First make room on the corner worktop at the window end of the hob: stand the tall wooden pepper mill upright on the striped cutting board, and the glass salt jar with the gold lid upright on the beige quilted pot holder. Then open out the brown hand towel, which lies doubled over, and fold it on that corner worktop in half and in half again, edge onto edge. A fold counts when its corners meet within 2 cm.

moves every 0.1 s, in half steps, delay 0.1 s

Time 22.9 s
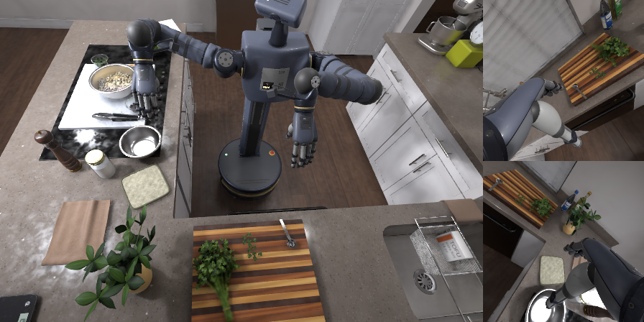C558 R433654398500600500509500400096t515488623i521606624m504606625r487607622l472604602e414641492 L552657358500600500491500600096t515512623i521394624m504394625r487393622l472396602e621635411

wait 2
Ri501500500r500489501l500498501
Ri502500500m501500500r500458494l502476507
Rm502500500r502437467l506446496
Rm502500500r503452448l507440467
Ri501500500l505464455
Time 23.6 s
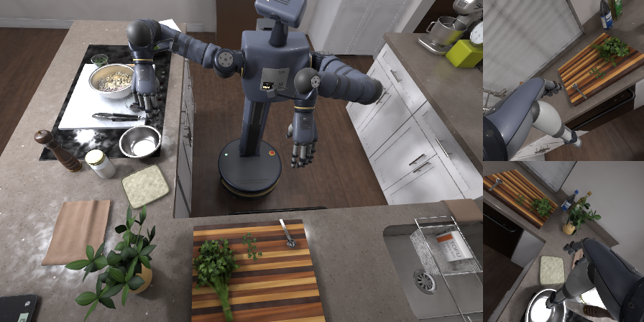C558 R433654398500600500509500400096t515488623i523605624m505606625r489548600l476560604e414641492 L552657358500600500491500600096t515512623i521394624m504394625r487393622l472396602e621635411

Rl501491467
Rl500501486
Rt500501500i500499500m500499500r500500495l500501495
R487500501498506497500t500509501i500488501m500491500l500501497 L514498508500498500500
R466502502492516491500t500511501i500485501m500488500 L535494519500496500500
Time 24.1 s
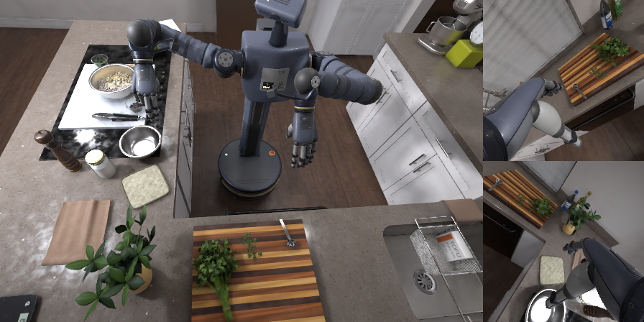C558 R433654398500600500508500400096t515489623i524604625m506605625r490540568l479539561e414641492 L552657358500600500491500600096t515512623i521394624m504394625r487393622l472396602e621635411

R440506506486526485500t500512501i500493500m500488500 L560488529500494500500
R419506510483536480500t500505500i500496500m500495500 L578484539500492500500e571492527
R406508511481542476500t500501500i500499500m500499500 L591482545500490500500e583478543
R397510511478546476500t500509501i500494501m500496500r500501499l501500499 L595482548500490500500e585476551
R391512510477548474500t500502500i500499500m500499500r500501500l501500500 L596482549502490499500e583474559
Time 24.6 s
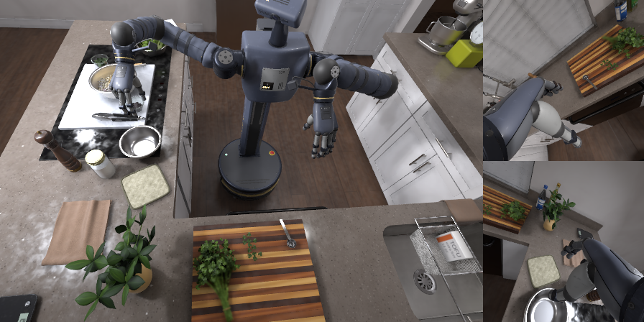C558 R411656399517597481473486405073t515503625i524590626m506592625r490540566l479539559e417644505 L573653369500600499483501599096t515512623i521394624m504394625r487393622l472396602e641632420

R391512510477550474500t500508500i500497500m500497500r500500499l500500499 L596482547502488499500e577482561
R393512509477550474500t500498500i500502500m500499500r500500501l500500501 L596482547502488499500e574484567
R393512509477550474500t500497500i500502500 L596484547502490499500e572488571
R393514509477548474500m500501500 L595482548500490500500e568500569
R391516510477548474500 L595482548500490500500e561512566
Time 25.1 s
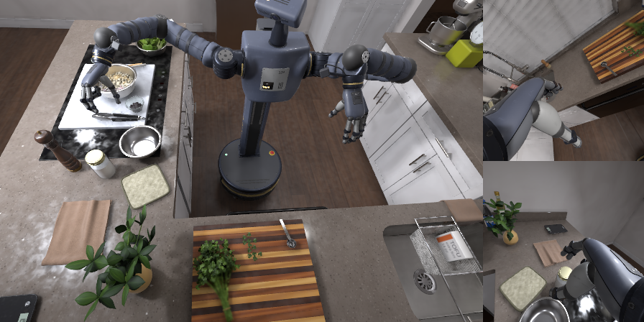C558 R382659401525584451430481431071t515504625i524590626m506590625r490540566l479539560e419647512 L599648382500600499473501596096t515512623i521394624m504394625r487393622l472396602e661629438

R390518508478548476500 L596482547502490499500e555514567
R389520507479544478500 L596482547502490499500e551508576
R391522506482540478500 L594482546502488499500e547510577
R395524505484536482500 L595484548502488499500
R397526504486532485500 L595484548500490500500
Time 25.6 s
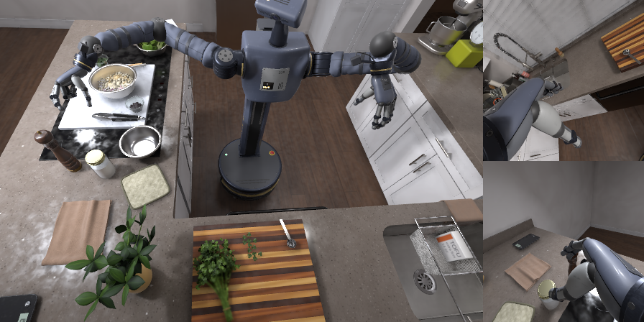C558 R353664402518568429407489466072t515503625i524590626m506591625r490540567l479539560e416649507 L625644394500600500464500593096t515512623i521394624m504394625r487393622l472396602e675633457

R401528502489528486500 L595484545500490500500
R402530501490524487500 L595482545502488499500
R407530501491522489500 L596482547502488499500
R420526500492518491500 L594482546500490500500
R437520501493514493500 L591484545500490500500e515526552
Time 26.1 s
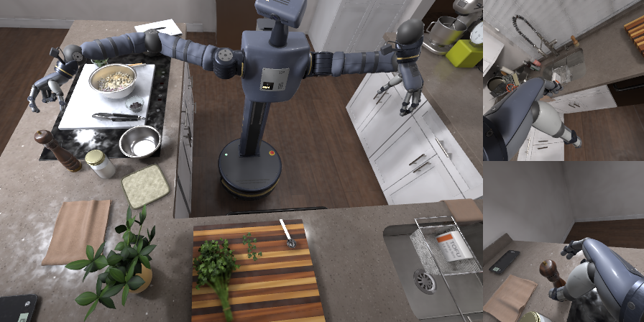C558 R329671403510560420401498486072t515503625i524590626m506591625r490540567l479539560e412655496 L648639406500600500455500589096t515512623i521394624m504394625r487393622l472396602e682641470

R462512500495510496500 L579486541502492499500e511516549
R486504499 L564490531502492499500e507508542
R497500499 L539494518
L516498507
hold
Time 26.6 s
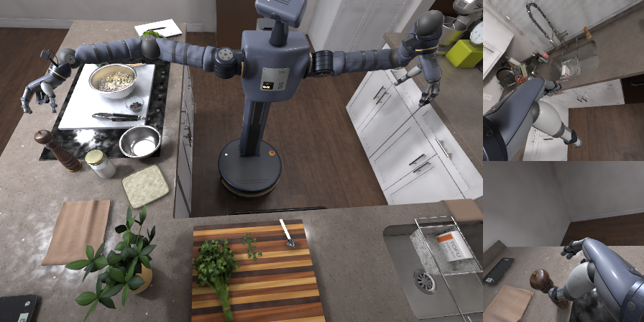C558 R322673404507557418400500492072t515503625i524590626m506591625r490540567l479539560e410657488 L664637414499600500450500587096t515512623i521394624m504394625r487393622l472396602e684645481

L499500498
hold
R501504502 L501504502
R501516502e499516498 L501518502e499518503
R500534500e501536497 L500536500e500536500
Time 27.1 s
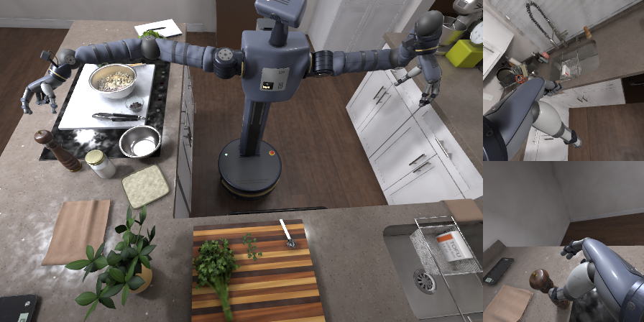C558 R322674403507557418400500492072t515503625i524590626m506591625r490540567l479539560e410658488 L664638414500600500450500587096t515512623i521394624m504394625r487393622l472396602e684647481

R501550497e499548498 L499548498e500548500
R501554497e500548500 L499554498e501550502
R500554500e500548500 L500554500e502552503
R501548502e500546500 L501548502e501548502
R501538502e500544500 L501538502e499542498
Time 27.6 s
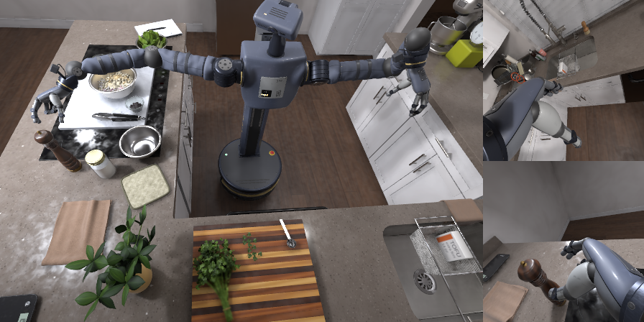C558 R322687403507557418400500492072t515503625i524590626m506591625r490540567l479539560e410669488 L664651414500600500450500587096t515512623i521394624m504394625r487393622l472396602e685658482

R500524500e501536497 L500526500e497530495
R500510500
hold
hold
hold
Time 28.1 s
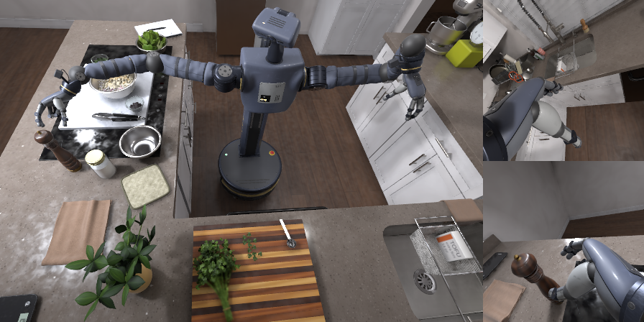C558 R322691403507557418400500492072t515503625i524590626m506591625r490540567l479539560e410676488 L664655414500600500450500587096t515512623i521394624m504394625r487393622l472396602e684664481

hold
R505518481
R510534463
R514544449
R513546448
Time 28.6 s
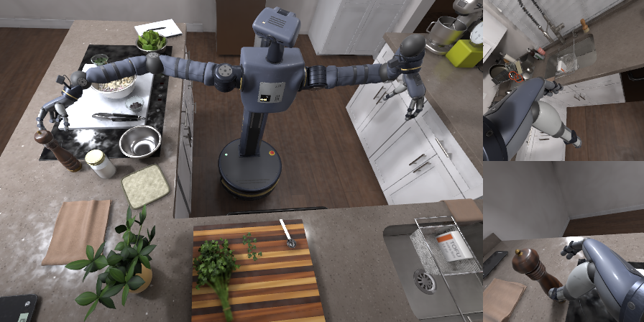C558 R324697397507557418400500492072t515503625i524590626m506591625r490540567l479539560e410677485 L664655414500600500450500587096t515512623i521394624m504394625r487393622l472396602e684664481

R511542449 L500500500
R509536453502500499500
R504532457
R505528462
R503518477
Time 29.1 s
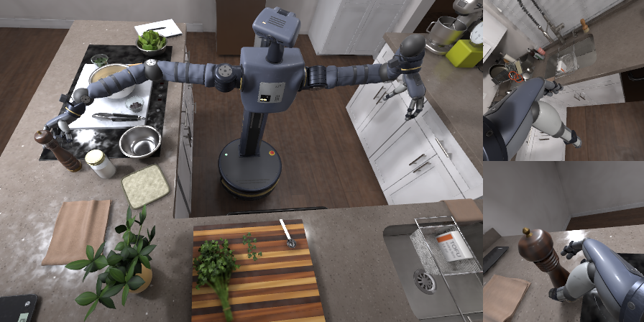C558 R326706385507558419400500491072t515503625i524590626m506591625r490540567l479539560e409679478 L664655414500600500450500587096t515512623i521394624m504394625r487393622l472396602e684664481

R500506493
hold
Rt500503500i500497500m500496500
Ri500496500m500495500 L500500500
Rt500503500i500496500m500495500
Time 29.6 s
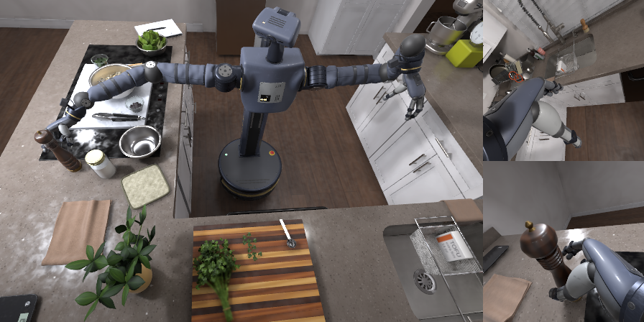C558 R326708384507558419400500492069t515505625i524589626m506589625r490540567l479539560e409680475 L664655414500600500450500587096t515512623i521394624m504394625r487393622l472396602e684664481

Rt500503500i500496500m500495500
Rt500503500i500496500m500495500
Rt500503500i500496500m500495500
Rt500503500i500496500m500495500
Rt500503500i500495500m500495500
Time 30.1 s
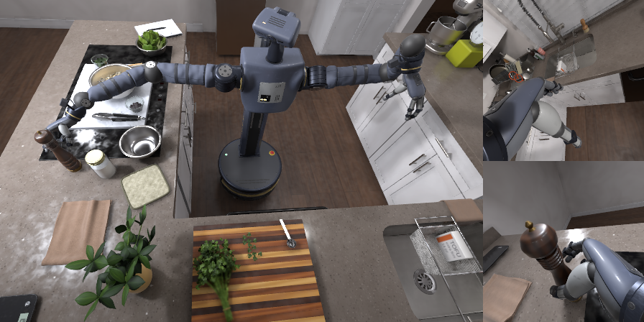C558 R326708384507558419400500492057t515509625i524582626m506581625r490540567l479539560e409680476 L664655414500600500450500587096t515512623i521394624m504394625r487393622l472396602e684664481

Rt500504500i500495500m500495500
Rt500504500i500495500m500495500
Rt500504500i500494500m500495500
Rt500504500i500494500m500495500
Rt500505500i500494500m500495500
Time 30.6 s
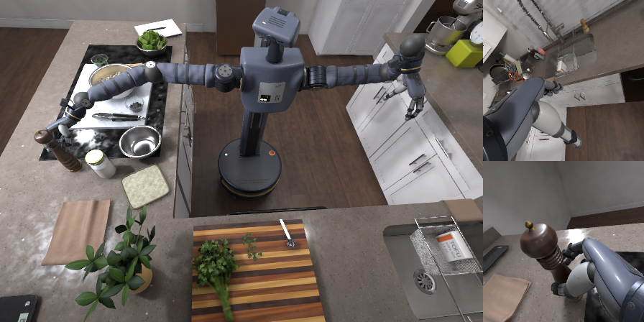C558 R326708384507558419400500492043t515515625i524574626m506573625r490540567l479539560e409680476 L664655414500600500450500587096t515512623i521394624m504394625r487393622l472396602e684664481

Rt500505500i500494500m501500500
Rt500505500i500494500m500501500
Rt500505500i500494500
Rt500501499i500498499m500499499
Rt501514497i499492498m500493498r500500498l500500498
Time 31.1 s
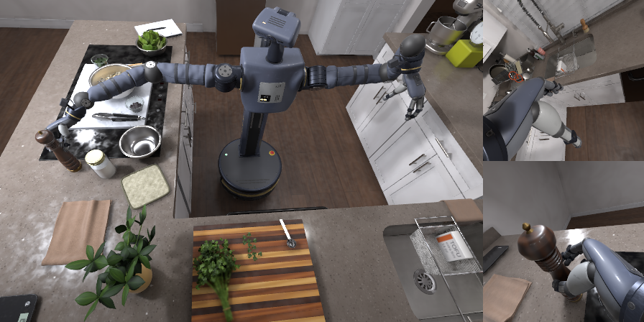C558 R326708384507558419400500492034t515520625i524567626m506572626r490540567l479539560e409680476 L664655414500600500450500587096t515512623i521394624m504394625r487393622l472396602e684664481

Rt502527492i498486495m500487495r500500497
Rt503536488i497481493m499484494r500500497l501500497
Rt503534488i497480493r500500497
Rm499484494r500500497l501500497
Rt504534488r500500497
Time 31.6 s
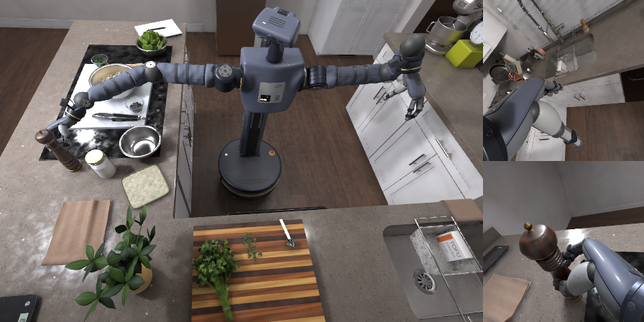C558 R326708383507558419400500492030t515523624i523567625m506569624r490540562l479539556e409680475 L664655414500600500450500587096t515512623i521394624m504394625r487393622l472396602e684664481

Rr500500497l500500498
Rr500500497l500500498
R501496502
R504476502r499501498l500501498
R508448505
R514418508498500501500
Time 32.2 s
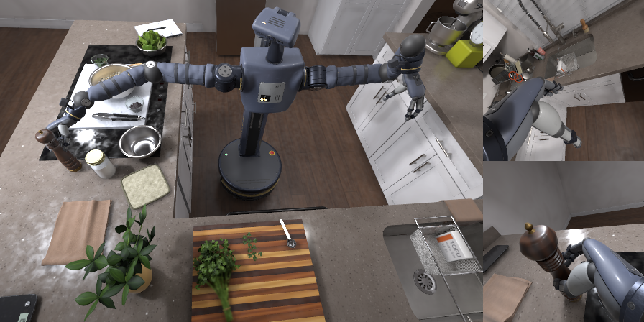C558 R326705384507558419400500492030t514523624i523567625m506569625r490541558l479540553e409679477 L664655414500600500450500587096t515512623i521394624m504394625r487393622l472396602e684664481

R518398510r500501499l500501499
R521390511
R524390509498498501500
R539398502500496500500r500501499
R558410495500494500500
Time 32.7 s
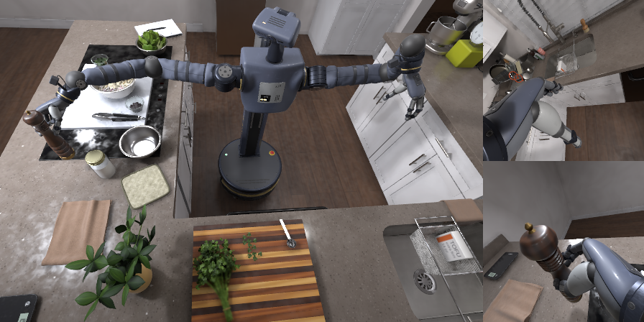C558 R330681386507558419400500491030t514523624i523567625m505569625r490542557l478541552e409676479 L664655414500600500450500587096t515512623i521394624m504394625r487393622l472396602e684664481

R579432487498492501500
R595454482498490501500
R603476477500488500500
R605492473500488500500e504496533
R606502470502488499500
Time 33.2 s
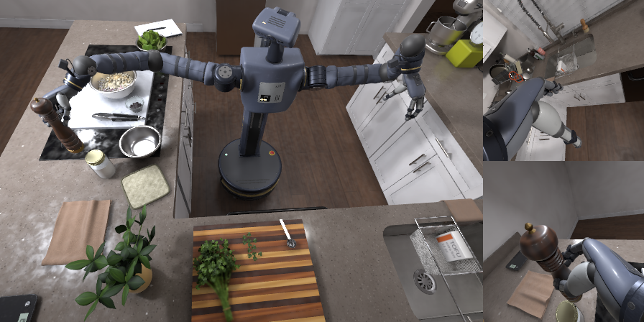C558 R355665381513558420401499483030t514523624i523567625m505569625r490542556l478541551e411672488 L664655414500600500450500587096t515512623i521394624m504394625r487393622l472396602e684664481

R606502470502486499500
R606502470500486500500
R606500470500488500500
R606500470502488499500
R606500470502486499500
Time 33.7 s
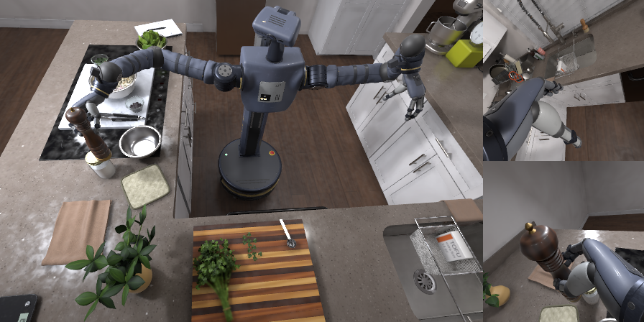C558 R380666374521559422403499474030t514523624i523567625m505569625r490542556l478541551e411671491 L664655414500600500450500587096t515512623i521394624m504394625r487393622l472396602e684664481

R604500471500486500500
R604500471500488500500
R606500470501488502500
R606500470501488502500
R605502469502488499500
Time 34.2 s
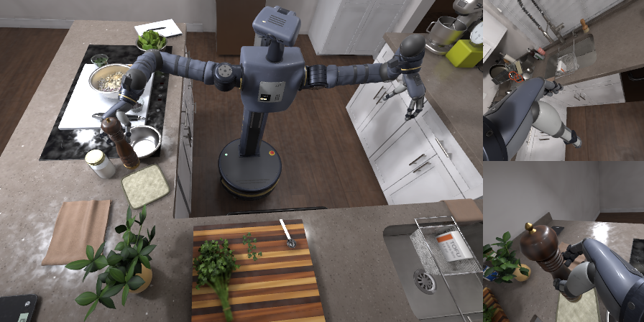C558 R409667366529560425407499463030t514523624i523566625m506569625r490542556l478541551e410672485 L664655414500600500450500587096t515512623i521394624m504394625r487393622l472396602e684664481

R604502467502488499500
R604504467500488500500
R603504465500490500500
R602504464500490500500
R603504461500490500500
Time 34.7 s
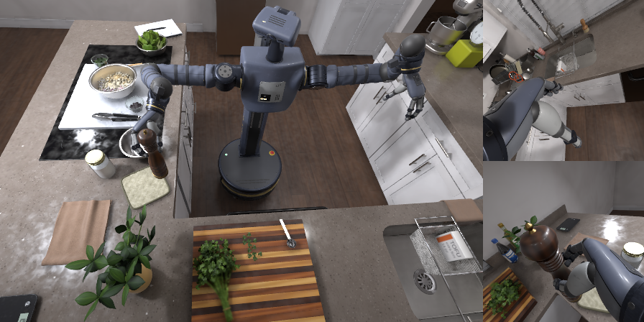C558 R437668357536560429411499454030t514523624i523566625m506569625r490542556l478541551e410678467 L664655414500600500450500587096t515512623i521394624m504394625r487393622l472396602e684664481

R602506459500490500500
R601508457500490500500
R599508456501490502500
R598508454501490502500e550514406
R600508453500492500500e553510414
